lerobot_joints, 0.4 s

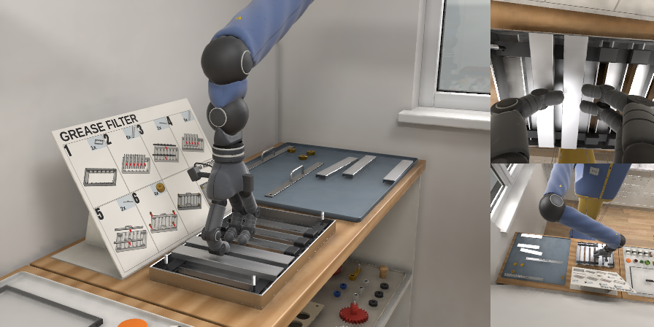R joints 94 1 -117 98 -63 0 -90, 636 166 32, 0 0 -100, 10 -99 0, 26, tips 0 -25 159, 15 24 160, -15 24 160. Torso joints 841. Base. Camera 56 973 488, 54 -80 -28, -83 -56 -1
{"j1.pos": 93.8, "j2.pos": 1.3, "j3.pos": -117.0, "j4.pos": 98.1, "j5.pos": -62.8, "j6.pos": -0.2, "j7.pos": -90.0, "grip.pos": 17, "thumb_x.pos": 0.0, "thumb_y.pos": -24.9, "thumb_z.pos": 158.9, "index_x.pos": 15.2, "index_y.pos": 23.8, "index_z.pos": 160.4, "middle_x.pos": -15.2, "middle_y.pos": 23.7, "middle_z.pos": 160.3, "t1.pos": 841.2, "forward.pos": 0.0, "left.pos": 0.0, "turn_left.pos": 0.0}

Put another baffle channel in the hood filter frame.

{"j1.pos": 94.2, "j2.pos": 1.5, "j3.pos": -116.8, "j4.pos": 98.6, "j5.pos": -63.1, "j6.pos": 0.0, "j7.pos": -89.9, "grip.pos": 21, "thumb_x.pos": 0.0, "thumb_y.pos": -27.9, "thumb_z.pos": 159.0, "index_x.pos": 15.2, "index_y.pos": 26.6, "index_z.pos": 160.5, "middle_x.pos": -15.2, "middle_y.pos": 25.5, "middle_z.pos": 160.3, "t1.pos": 841.2, "forward.pos": 0.0, "left.pos": 0.0, "turn_left.pos": 0.0}
